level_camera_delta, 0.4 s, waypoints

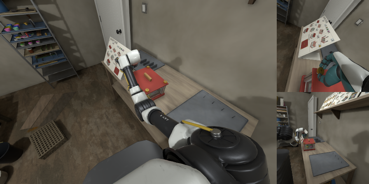R -52 459 630, -1 99 10, -12 -10 99, 20, tips 15 29 124, 24 65 125, 7 65 125, -10 42 59, -21 40 54. Base. Camera 637, 1 76 65, 100 -1 0

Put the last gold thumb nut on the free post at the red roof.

R501510500500500500485t500503499i500497499m499498499r500500500l500500500 B500500500
